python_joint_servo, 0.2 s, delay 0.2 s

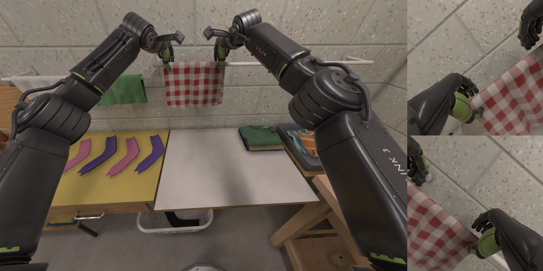R joints 109 4 -84 29 -104 48 -162, 774 -65 459, 44 10 -89, 87 19 45, 33, tips 15 24 124, 21 71 125, 4 71 125, -13 71 122, -27 75 110. L joints 100 18 -65 53 48 -59 31, 756 144 456, 49 -4 -87, -87 6 -49, 34, tips 15 -22 124, 21 -71 125, 4 -71 125, -13 -72 121, -28 -74 110. Torso joints 441. Base. Head 0 40. Camera 111 1 600, 76 0 -64, 0 -100 0
right.servo_j([1.906, 0.073, -1.470, 0.501, -1.807, 0.836, -2.833])
right.gripper.move(0.033)
right.move_thumb(0.015, 0.024, 0.124)
right.move_index(0.021, 0.071, 0.125)
right.move_middle(0.004, 0.071, 0.125)
right.move_ring(-0.013, 0.071, 0.122)
right.move_little(-0.027, 0.075, 0.110)
left.servo_j([1.751, 0.320, -1.139, 0.922, 0.842, -1.034, 0.539])
left.gripper.move(0.034)
left.move_thumb(0.015, -0.022, 0.124)
left.move_index(0.021, -0.071, 0.125)
left.move_middle(0.004, -0.071, 0.125)
left.move_ring(-0.013, -0.072, 0.121)
left.move_little(-0.028, -0.074, 0.110)
torso.move(0.441)
base.move(0.000, 0.000, 0.000)
head.move(-0.001, 0.697)

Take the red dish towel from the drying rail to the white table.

right.servo_j([1.905, 0.132, -1.492, 0.621, -1.838, 0.844, -2.752])
right.gripper.move(0.019)
right.move_thumb(0.015, 0.030, 0.124)
right.move_index(0.021, 0.063, 0.125)
right.move_middle(0.004, 0.064, 0.125)
right.move_ring(-0.013, 0.062, 0.122)
right.move_little(-0.027, 0.065, 0.109)
left.servo_j([1.751, 0.319, -1.139, 0.921, 0.843, -1.033, 0.538])
left.gripper.move(0.020)
left.move_thumb(0.015, -0.029, 0.124)
left.move_index(0.021, -0.064, 0.125)
left.move_middle(0.004, -0.064, 0.125)
left.move_ring(-0.013, -0.062, 0.121)
left.move_little(-0.027, -0.064, 0.110)
head.move(0.000, 0.698)
